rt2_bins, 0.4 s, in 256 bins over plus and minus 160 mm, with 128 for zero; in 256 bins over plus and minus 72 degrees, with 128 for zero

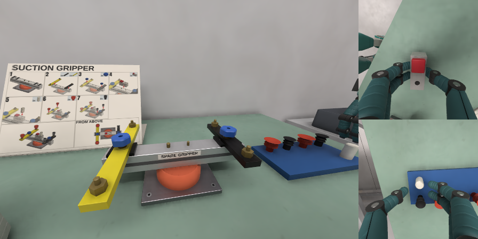R 254 -570 88, 0 0 -100, 25 97 0, 40, tips 0 -29 146, 12 28 147, -12 28 147. L 379 180 36, 0 0 -100, 95 31 0, 22, tips 0 19 145, 12 -20 146, -12 -20 146. Base. Head -24 20. Camera 193 -38 226, 86 -38 -34, -41 -91 0

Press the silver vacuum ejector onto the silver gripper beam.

0 128 128 128 128 128 128 174 128 128 128 128 128 128 128 128 128 129 126 165 128 128 124 241 128 128 128 128 128 128 128 128 128 128 128 128 128 128
